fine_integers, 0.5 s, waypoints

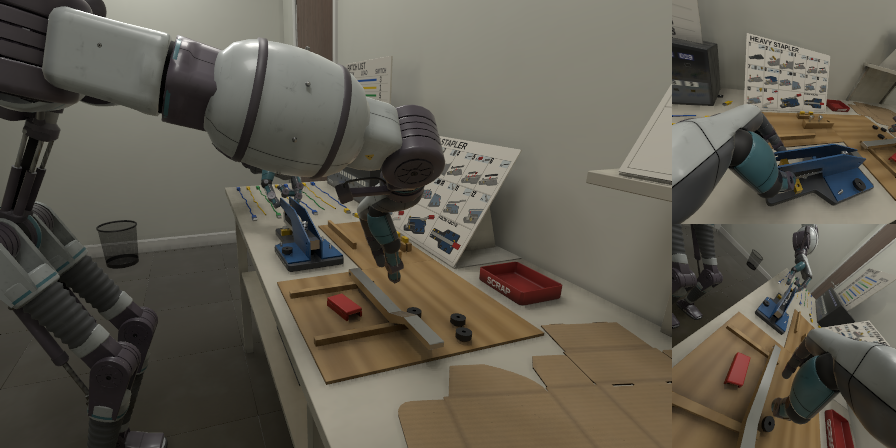R 719 -481 100, 20 6 -98, -11 99 3, 22, tips 21 28 153, 22 87 155, 8 54 92. L 559 -3 100, 11 -69 -71, -99 -16 1, 17, tips 21 -32 153, 23 -84 155, 9 -54 93. Camera 534 -1143 385, 14 95 -30, 99 -14 0
71857,-48112,9980,-1620,29331,666,2246,2138,2794,15336,2224,8723,15492,811,5436,9249,55872,-280,9998,19278,-16293,7841,1733,2135,-3166,15325,2251,-8433,15535,865,-5444,9292

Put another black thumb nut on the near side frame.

75992,-51007,7589,-4979,28380,608,2019,2071,3000,15305,2277,8567,15446,814,5425,9303,55982,-278,10297,19254,-16313,7903,1745,2146,-3125,15284,2243,-8397,15530,861,-5453,9312
